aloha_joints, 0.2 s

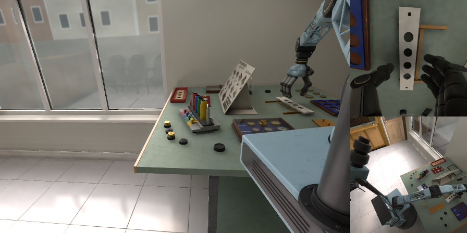R joints 31 60 7 56 -5 65 -111, 842 -408 89, 0 3 -100, 7 100 3, 72, tips 0 -49 176, 30 46 178, 0 46 178, -30 46 178. Torso joints 529. Base. Camera -233 431 441, 92 -9 -38, -11 -99 -5
[0.546, 1.050, 0.127, 0.983, -0.096, 1.131, -1.941, 0.47, 0.000, -0.049, 0.176, 0.030, 0.046, 0.178, 0.000, 0.046, 0.178, -0.030, 0.046, 0.178, 0.529, 0.000, 0.000, 0.000]

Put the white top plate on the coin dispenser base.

[0.547, 1.065, 0.127, 0.994, -0.098, 1.100, -1.941, 0.48, 0.000, -0.050, 0.176, 0.030, 0.046, 0.178, 0.000, 0.046, 0.178, -0.030, 0.046, 0.178, 0.529, 0.000, 0.000, 0.000]
